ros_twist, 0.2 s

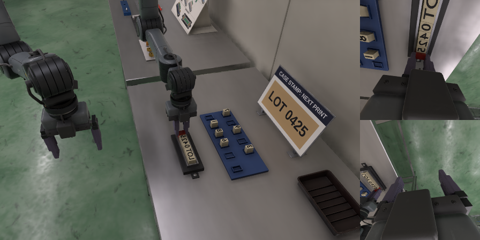R 489 -36 207, 0 0 -100, 0 -100 0, 94. L 342 274 52, -1 0 -100, 0 -100 0, 23. Base. Camera 1000 94 712, -72 19 -67, 26 97 0

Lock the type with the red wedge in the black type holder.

right_twist: {linear: {x: 0.000, y: 0.000, z: 0.000}, angular: {x: 0.00, y: 0.00, z: 0.00}}
right_gripper: {position: 0.094}
left_twist: {linear: {x: 0.003, y: 0.000, z: -0.018}, angular: {x: 0.00, y: 0.00, z: 0.00}}
left_gripper: {position: 0.015}
cmd_vel: {linear: {x: 0.000, y: 0.000}, angular: {z: 0.00}}
